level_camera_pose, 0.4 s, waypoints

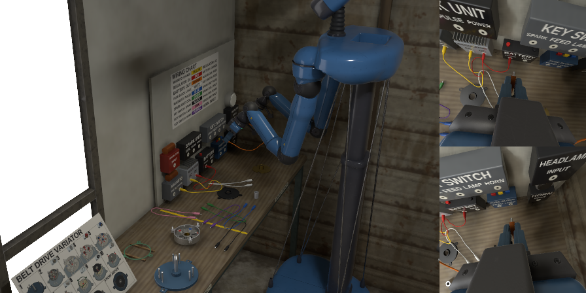R 156 1017 2594, -50 84 22, 41 0 91, 10. L 45 1032 2384, -50 83 25, 44 0 90, 10. Base. Camera 1256, 0 41 91, 100 -1 0
R539754899450584522541500591010 L511758846450583525544500590010 B500500500

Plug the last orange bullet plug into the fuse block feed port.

R537784911453587517533500594001 L506792863455587522544500590000
